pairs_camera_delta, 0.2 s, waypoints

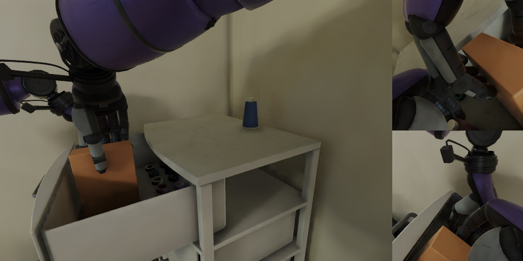R -283 83 558, 5 96 28, -44 -23 87, 57, tips 27 38 218, 37 121 220, 7 121 219, -22 119 213, -48 119 191. L -328 125 710, 5 96 27, -92 15 -35, 38, tips 26 -50 217, 37 -115 220, 7 -113 219, -22 -109 213, -49 -112 191. Camera 1418, -5 -96 -28

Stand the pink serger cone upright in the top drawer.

R: position x=+0 y=-1 z=+0 rotation rx=+0.1 ry=-0.1 rz=+0.2 grip=-15 thumb thumb_x=+0 thumb_y=+4 thumb_z=+0 index index_x=+0 index_y=-4 index_z=-1 middle middle_x=+0 middle_y=+0 middle_z=+0 ring ring_x=+0 ring_y=-1 ring_z=+0 little little_x=+0 little_y=+0 little_z=+0 | L: position x=+1 y=-4 z=+0 rotation rx=+0.0 ry=-0.1 rz=+0.1 grip=+6 thumb thumb_x=+0 thumb_y=+3 thumb_z=-1 index index_x=+0 index_y=-4 index_z=-1 middle middle_x=+0 middle_y=-4 middle_z=-1 ring ring_x=+0 ring_y=-5 ring_z=+0 little little_x=+0 little_y=-5 little_z=+0
